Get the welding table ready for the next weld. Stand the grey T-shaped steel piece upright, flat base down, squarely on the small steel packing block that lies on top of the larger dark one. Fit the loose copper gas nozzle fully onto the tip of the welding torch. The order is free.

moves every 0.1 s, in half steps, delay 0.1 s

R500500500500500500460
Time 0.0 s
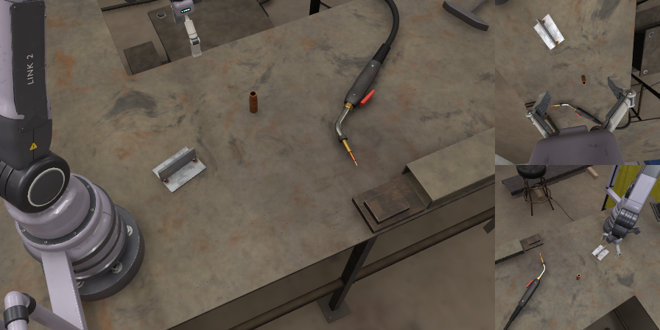C559 R463662420500600500460500592092

R499506496497498503460
R496514491496494507460
R490536479493490513460
R485560466490488518460
R482576455488486518460
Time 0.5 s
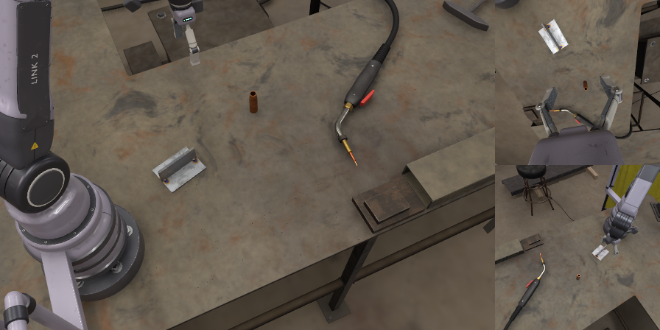C559 R462667417493600496455501589069

R481584450490486516500
R479586450491490514500
R479588450491490514500
R480588452491490514500
R480590452491490514500
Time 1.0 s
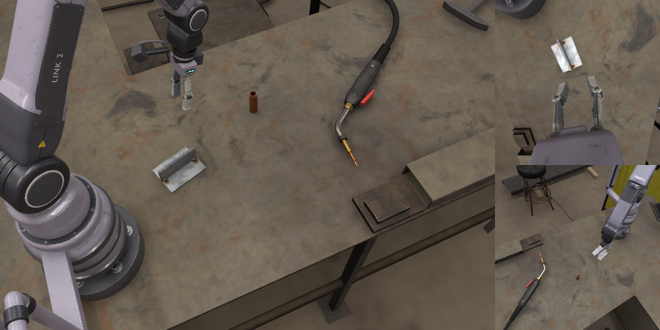C559 R457690403480597485446502584034

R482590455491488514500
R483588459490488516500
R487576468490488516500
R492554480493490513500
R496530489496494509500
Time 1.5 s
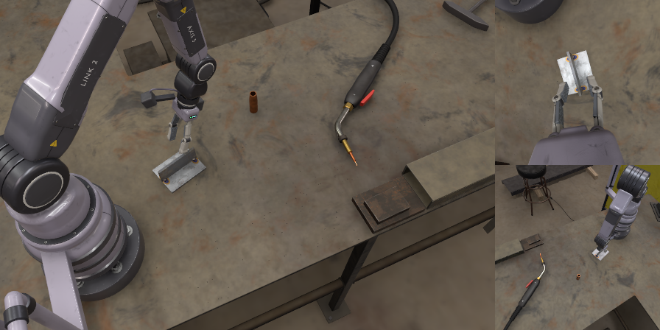C559 R453712393468591474437501577034

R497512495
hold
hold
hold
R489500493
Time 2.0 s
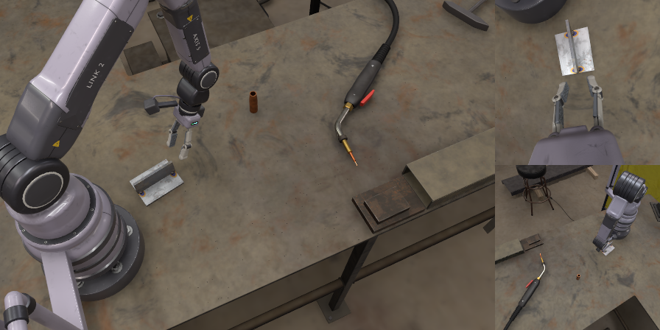C559 R452714392466590472436500577034

R475500484500504500500
R455500471500508500500
R445500463500508500500
R450500466500506500500
R466500478500506500500
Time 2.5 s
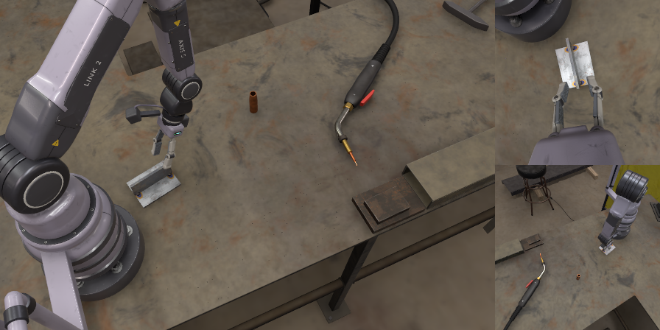C559 R442714385465590473439500579033

R482500488
hold
hold
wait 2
R494516492
R489534485
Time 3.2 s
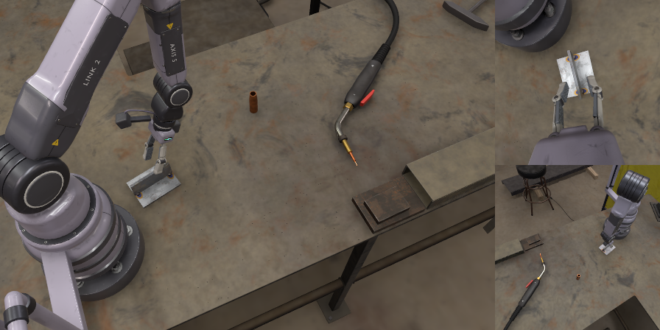C559 R439715383465590474441500581034

R486542482
R487542485500498500500
R491534488
R496522493
R497512497
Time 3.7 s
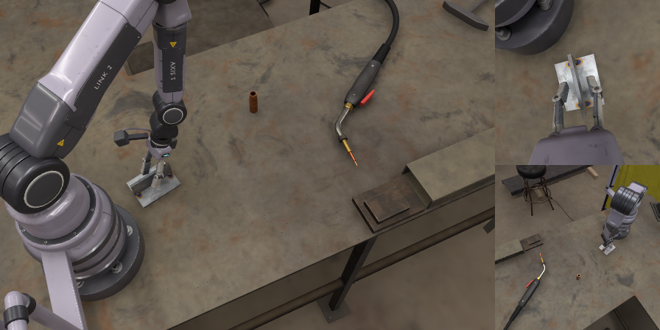C559 R436725379465590474440500580034

hold
R500500500
hold
R500500500500500500466
R500500500
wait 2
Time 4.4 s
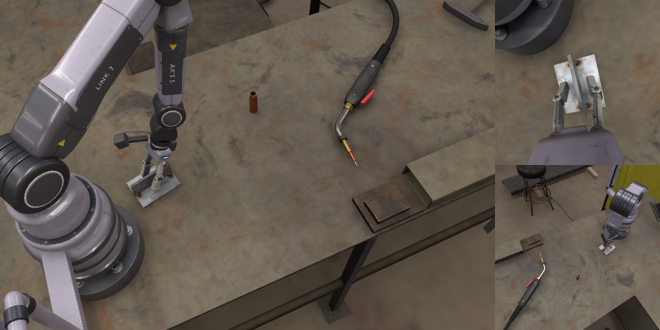C559 R436725379465590474440500580030

hold
hold
hold
hold
R500498500
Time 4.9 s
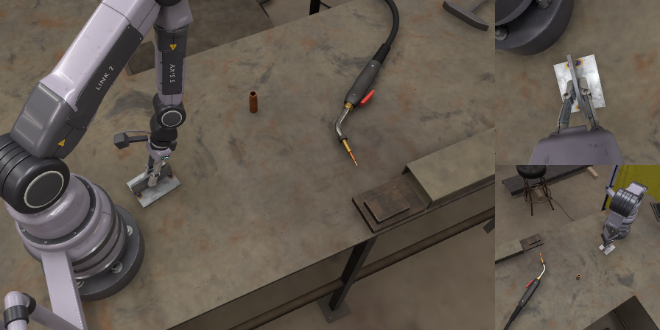C559 R436725379465590474440500580006

R500492500500496500500
R502484500502490500500
R502480500506480501500
R506480501508472502500
R510478500510466502500
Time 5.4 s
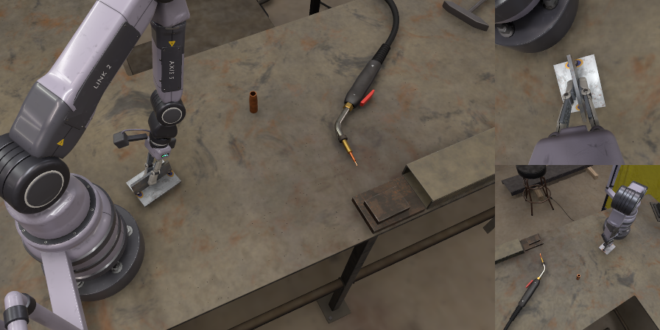C559 R436723379466590473434498575006

R515480499512464501500
R518484500512464501500
R524484502512464501500
R533484501515464499500
R539484501515464497500
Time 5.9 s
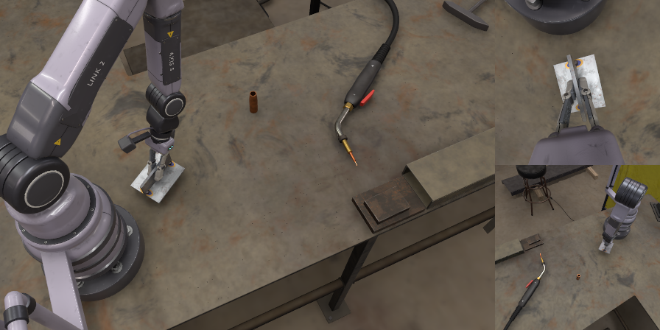C559 R441719379474593473414491550006

R547484501517464498500
R553484502517466496500
R559484501518468494500
R566484501516468493500
R570484500516466491500
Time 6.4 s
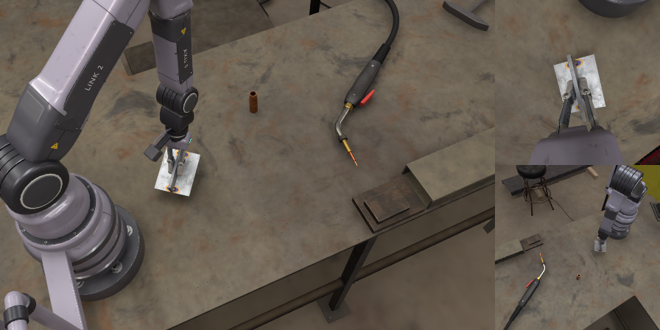C559 R453716379485597481402488518006

R574484501517466490500
R578486502515468487500
R580488502513468487500
R582488502513466487500
R584488501512466484500
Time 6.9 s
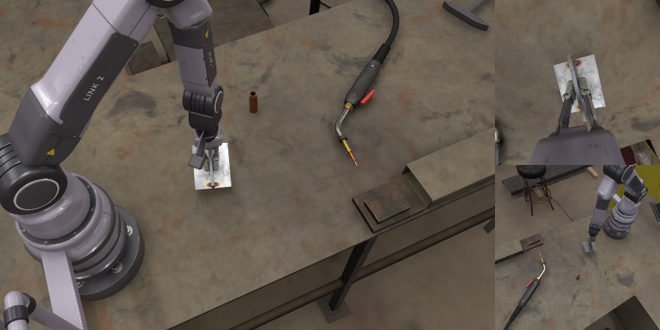C559 R473713380498600492401497487006

R582490501510466484500
R582490501508466483500
R580492502506466483500
R580492502506466483500
R578492502504466482500
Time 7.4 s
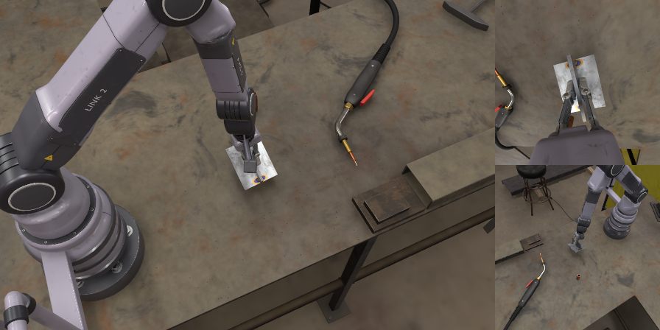C559 R495711380513599503411513457006

R578492500502464482500
R574494501500464484500
R572494500500466484500
R569494502498466483500
R566496501497466485500
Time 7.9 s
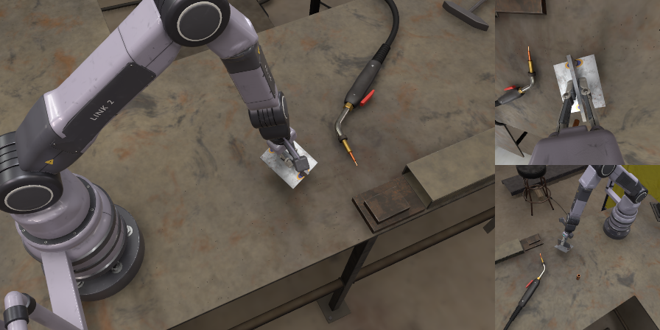C559 R516710380526596511432526431006

R564496500495464485500
R560496499493464486500
R557496501493466486500
R555496501493466488500
R551496502491466488500
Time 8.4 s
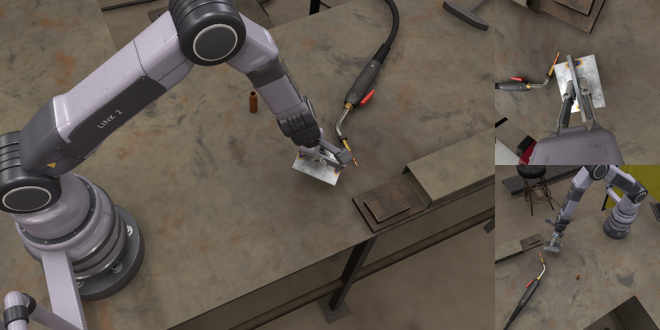C559 R532710380535592516462529412006

R547496501488466489500
R541498499488466489500
R539498499488466489500
R535500500486466491500
R531500501486466491500
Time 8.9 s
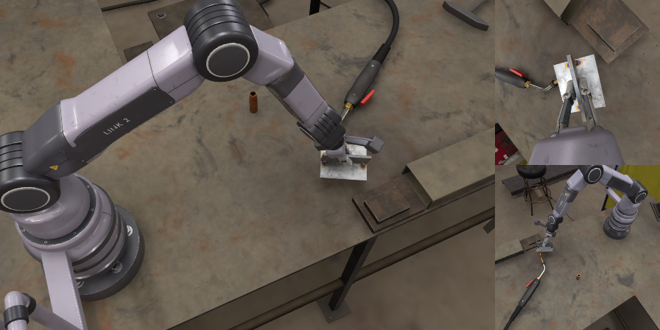C559 R544710381540590519495523403006

R526500502484466490500
R520502501483466492500
R516502500483466494500
R513502499485466494500
R506502499487472495500
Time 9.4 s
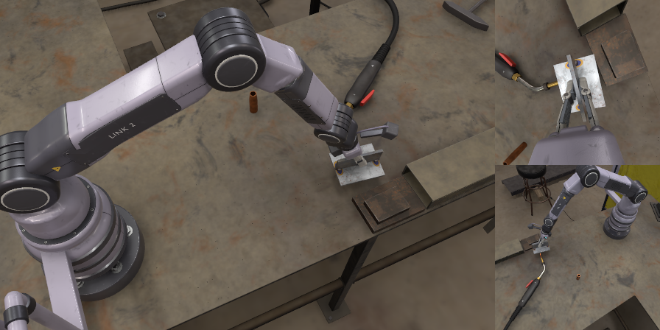C559 R551712381540590519527508404006

R504500501491482496500
R502498500495490497500
R500496500498496500500
hold
hold
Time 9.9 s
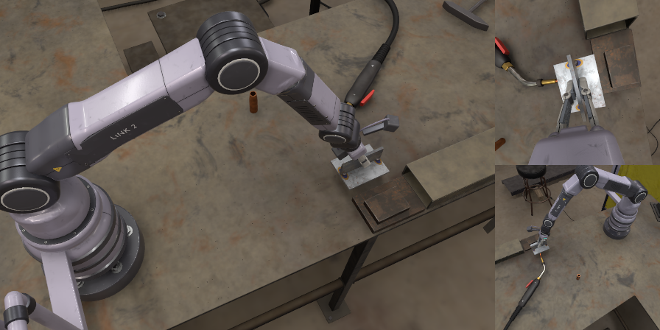C559 R552712381540590518542500409006

hold
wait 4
R510498484
R522500466
R535502447
R544506434
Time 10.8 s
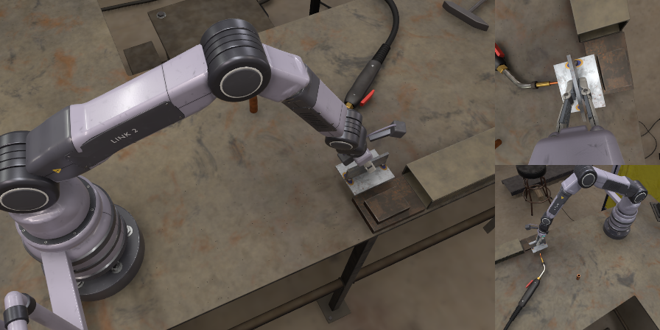C559 R555713376540590518542500409006

R545508430
R541510440
R528514459
R514518476498498500500
R505514489
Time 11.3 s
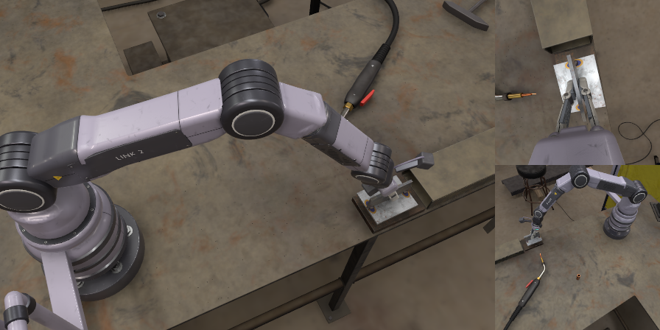C559 R565716362540590518542500409006

R503508497500500500500
R500504500
hold
hold
R500496500
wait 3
R500502500500500500538
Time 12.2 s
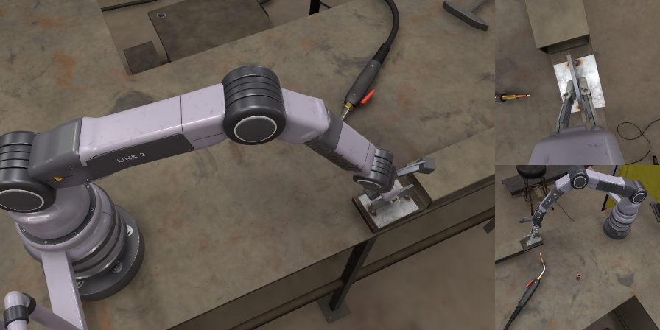C559 R565718361539590518542500409006

R500504500
R498506501
hold
hold
hold
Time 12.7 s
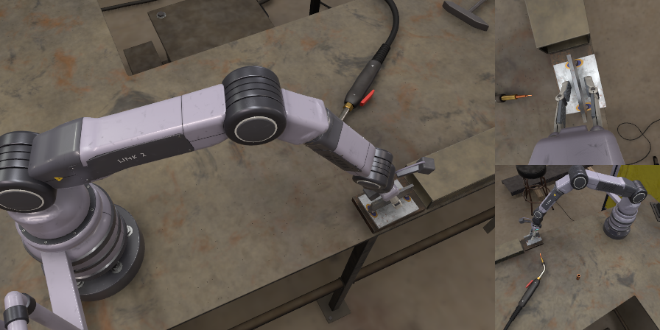C559 R565718361540590518542500409029

hold
hold
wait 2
R500492500
R496478499
R492462500499504496500
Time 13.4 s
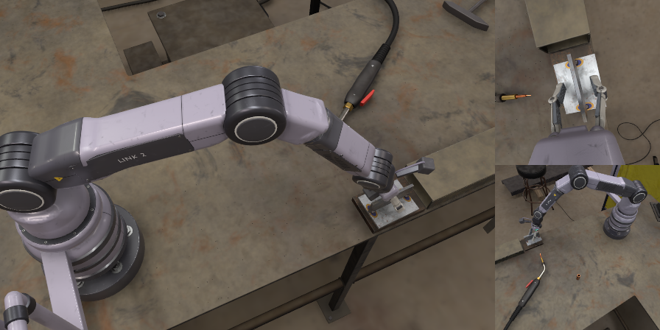C559 R565718361539590518542500409044

R487448505498510489500
R483448512499514485500
R482462516501514488500
R483478519500510490500
R485484519500508492500
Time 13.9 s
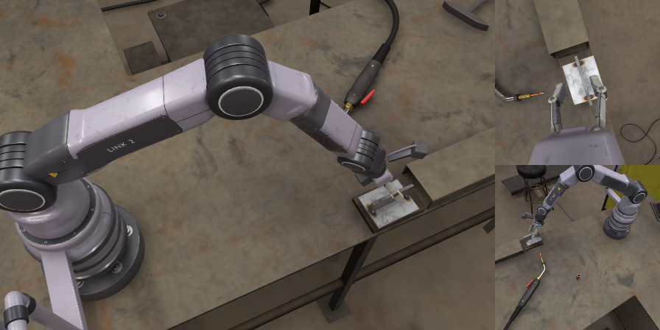C559 R562707363548586514534496406044

R485490513497508493500
R490496506
hold
hold
R497490503501506496500
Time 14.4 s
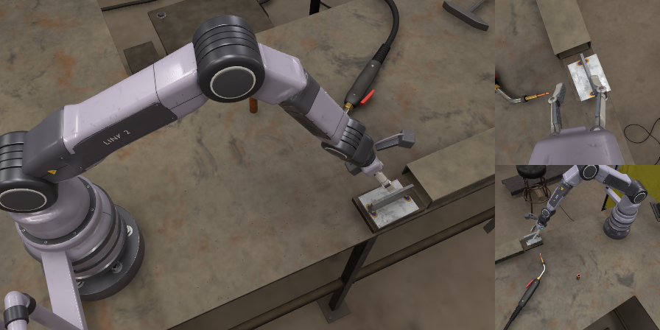C559 R559704366553584510529493405044

R492478508500516492500
R476466523499524487500
R458462538499530485500
R440464554497530487500
R425474565494526488500
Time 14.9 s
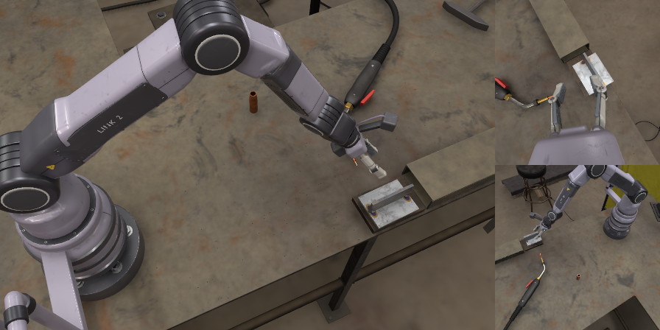C559 R553697372562579499510491401044

R417484573492518490500
R417494575492512490500
R416500577492508490500
R416506577492504490500
R416510577492502490500
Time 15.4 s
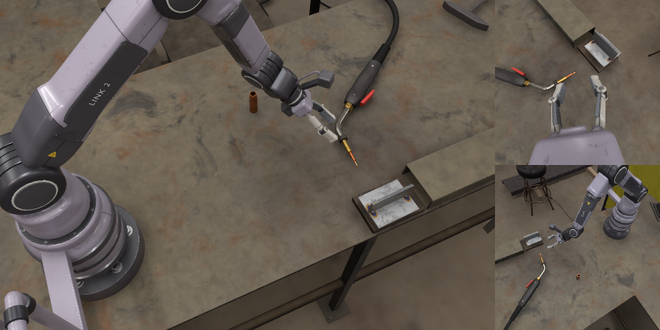C559 R531694391568572485496484401044

R416512577490500489500
R416516577491498488500
R418518578491498486500
R419524576491500484500
R419526576494500480500
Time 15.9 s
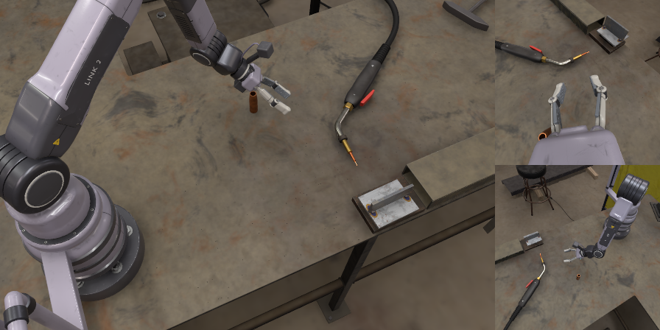C559 R508698412576561480494476403044

R421530574497500479500
R423534575498504475500
R426542571500508471500
R434546565505512468500
R447548553509516469500
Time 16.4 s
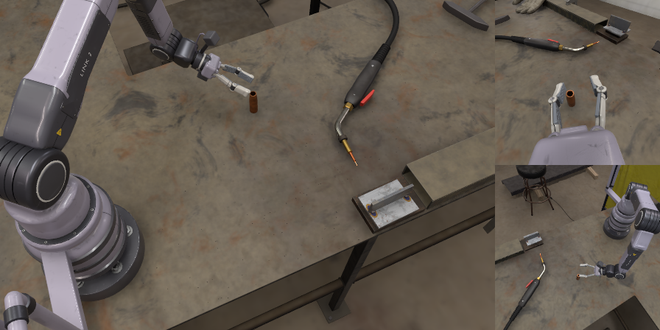C559 R488707431587542476484477404044

R462546540513520470500
R478544526515524473500
R488542516514526476500
R497532505512522482500
R501522502509516488500
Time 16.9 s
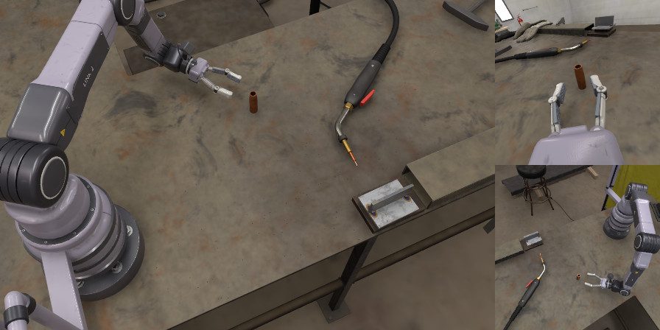C559 R480719439589523461461495408044

R502512500506508493500
hold
hold
hold
hold
R509504496
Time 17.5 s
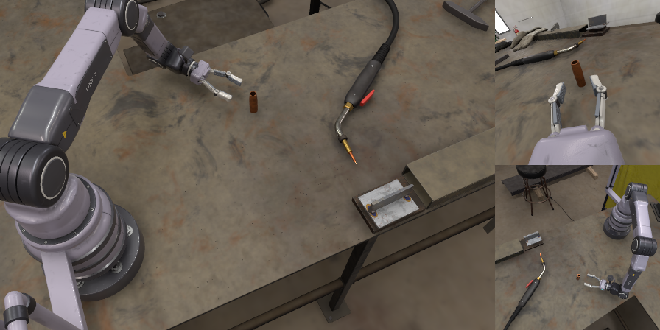C559 R481721439588521457456500410044

R519510490
R528516484
R536516479
R537514480
R533512483
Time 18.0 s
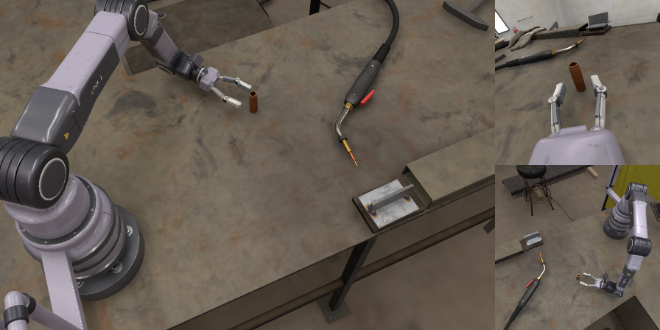C559 R487724435588521457456500410044

R523508489
R514506493
R507502496
R502500499
hold
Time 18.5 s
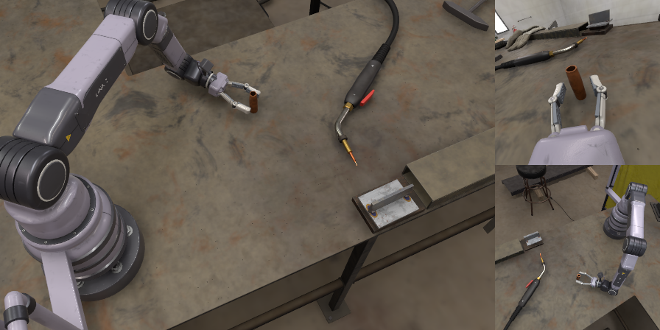C559 R492726433588521457456500410044

hold
R500500500500500500460
R500500500500500500460
R500500500500500500460
R500500500500500500462
hold
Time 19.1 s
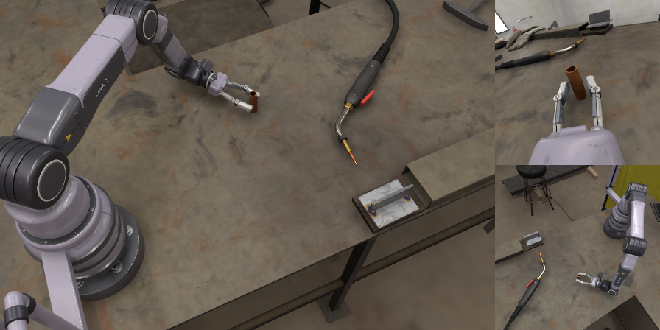C559 R492726433588521457456500410026

hold
hold
hold
R500496498501502502500
R503488497503504507500
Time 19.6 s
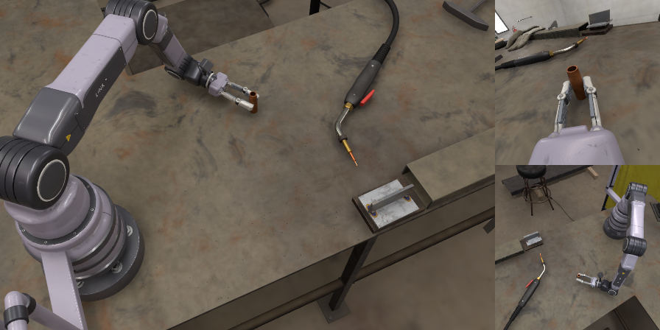C559 R492726433588521457456500410020

R508478492507508514500
R513472487512514521500
R521470480516518526500
R529472474518520529500
R537474463520520529500
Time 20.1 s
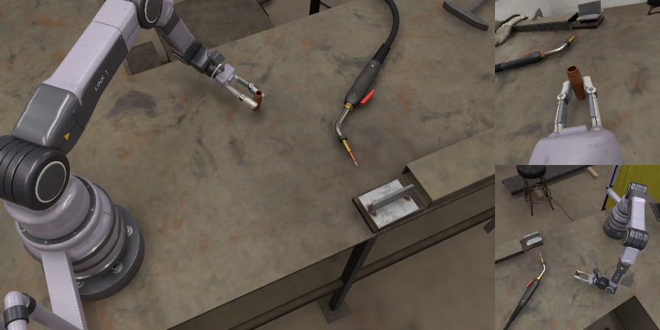C559 R495720429577540451446500416020

R544478459522520528500
R549480456523520526500
R554482451523520526500
R560484446525520524500
R563488443528518523500
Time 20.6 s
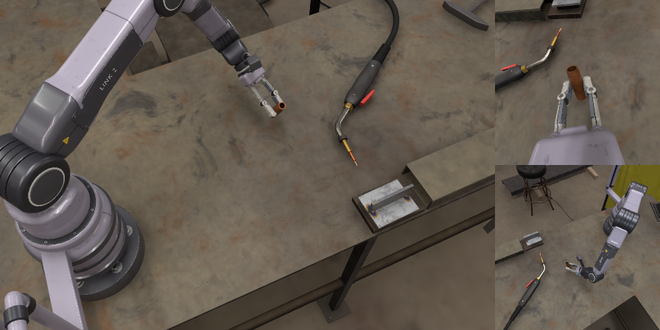C559 R508714418554567450432501427020

R565490441528518521500
R568490438530518519500
R568494438531518517500
R571496434531518517500
R573498435531518515500
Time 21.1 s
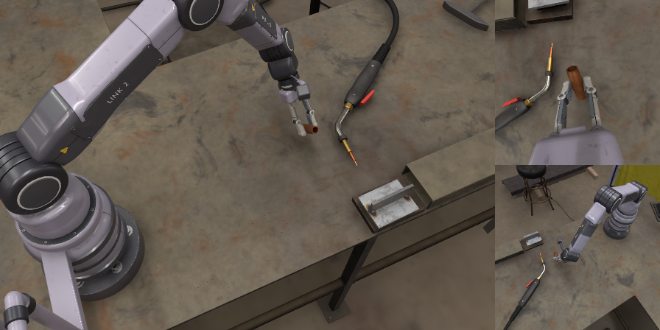C559 R526712402533587463420505441020

R575502435534516512500
R573508435537516511500
R568510438535516510500
R565516441535514510500
R559524448535514508500
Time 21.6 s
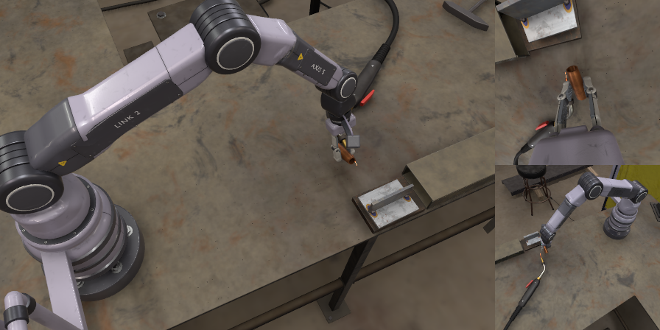C559 R545714385518598489411512456020

R546528459531512507500
R532530470521508505500
R516524483512504503500
R506512493
hold
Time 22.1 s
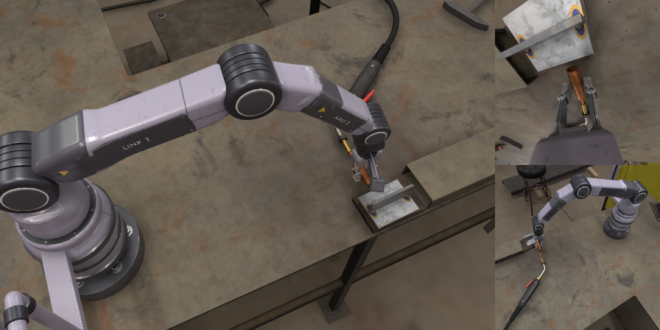C559 R554720377513599508407515466020

hold
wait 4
R506508501
R509518504
R508524510500500498500
R504522517503500497500
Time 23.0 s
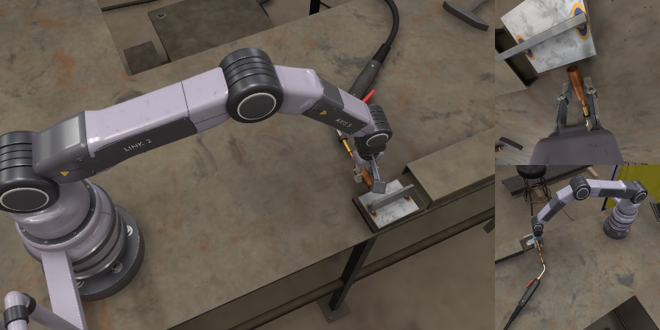C559 R555722377513599508407515466020

R496518526503500495500
R491510531503498497500
R490504533
R491500531501500502500
R493500523
